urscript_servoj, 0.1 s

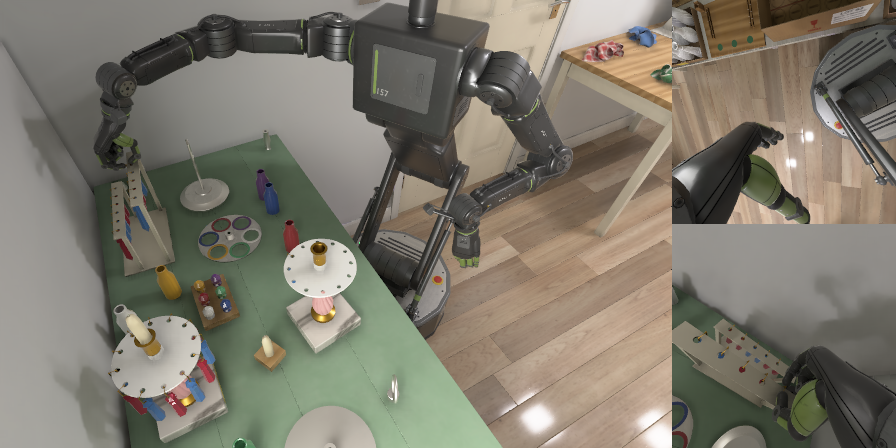R joints 95 57 -98 56 81 -70 35, 572 -523 982, -21 13 -97, 80 -55 -25, 3, tips 18 33 106, 18 59 108, 7 45 64, -10 42 57, -21 42 51. L joints -32 31 -14 126 15 -102 33, 85 267 698, -78 7 -62, -62 -20 76, 96, tips 15 12 123, 21 -106 124, 4 -106 125, -13 -107 122, -28 -104 102. Torso joints 430. Base. Camera 963 381 1630, -57 -38 -73, -55 84 -1
servoj([1.6641, 1.0011, -1.7064, 0.9796, 1.4130, -1.2273, 0.6126]) # right
rq_move(246) # right
set_thumb([0.018, 0.033, 0.106]) # right
set_index([0.018, 0.059, 0.108]) # right
set_middle([0.007, 0.045, 0.064]) # right
set_ring([-0.010, 0.042, 0.057]) # right
set_little([-0.021, 0.042, 0.051]) # right
servoj([-0.5636, 0.5452, -0.2380, 2.1915, 0.2692, -1.7873, 0.5793]) # left
rq_move(0) # left
set_thumb([0.015, 0.012, 0.123]) # left
set_index([0.021, -0.106, 0.124]) # left
set_middle([0.004, -0.106, 0.125]) # left
set_ring([-0.013, -0.107, 0.122]) # left
set_little([-0.028, -0.104, 0.102]) # left
set_torso([0.430])
set_base([0.000, 0.000, 0.0000])

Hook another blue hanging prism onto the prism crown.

servoj([1.6752, 0.9941, -1.7006, 0.9683, 1.4128, -1.2425, 0.6044]) # right
rq_move(255) # right
set_thumb([0.017, 0.036, 0.105]) # right
set_index([0.019, 0.053, 0.105]) # right
set_middle([0.007, 0.045, 0.063]) # right
set_ring([-0.010, 0.042, 0.056]) # right
set_little([-0.021, 0.041, 0.051]) # right
servoj([-0.5640, 0.5456, -0.2373, 2.1910, 0.2699, -1.7863, 0.5788]) # left
set_base([0.000, 0.000, -0.0001])
